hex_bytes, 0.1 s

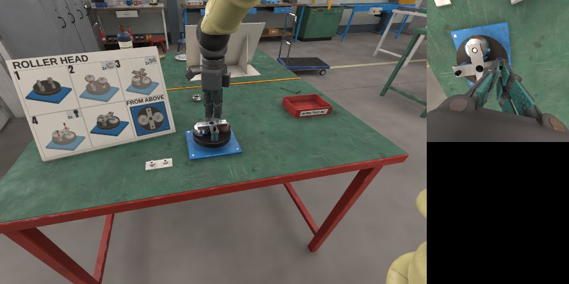R 1 339 571, 1 100 0, 22 0 97, 8. Camera 1264, 0 64 77, 100 0 0

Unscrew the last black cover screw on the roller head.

80482B7FF7F980453AFFF
